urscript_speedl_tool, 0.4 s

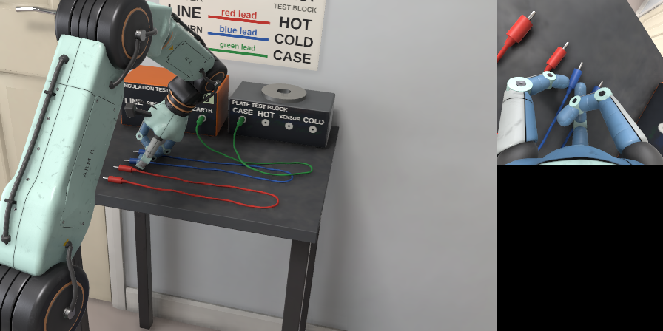R -199 558 1064, -51 86 8, 4 -7 100, 16, tips 0 -27 135, -18 -10 95, 1 0 140. Camera 1366, 3 47 88, 100 -6 0

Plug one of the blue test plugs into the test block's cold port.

speedl(in_tool([0.000, 0.000, 0.000, 0.00, 0.00, 0.00]), a=5)
rq_move(255)
set_thumb([0.000, 0.033, 0.004])
set_index([0.000, 0.000, 0.000])
set_middle([-0.015, -0.004, 0.007])
